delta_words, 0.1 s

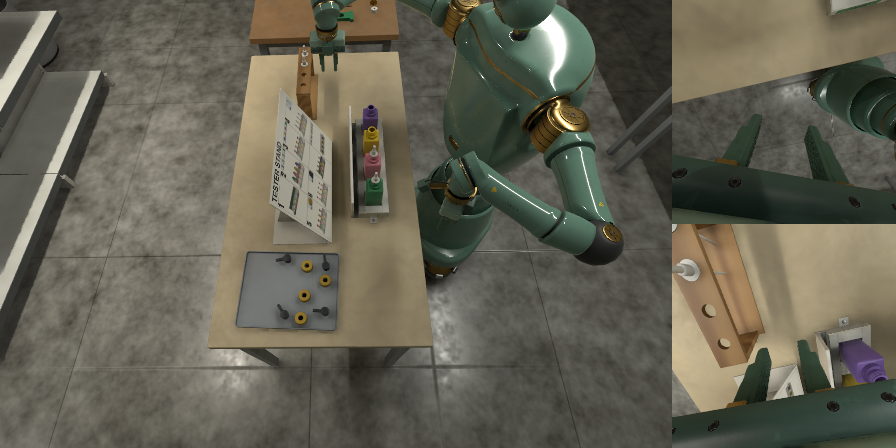R -51 860 1047, 1 100 0, 100 -1 -1, 32. L 266 861 450, -1 100 0, 44 1 90, 50. Base. Camera 1071, -3 89 45, 100 3 0

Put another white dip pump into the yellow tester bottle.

R left 31 away 37 tipaway 0 L right 0 B500500500
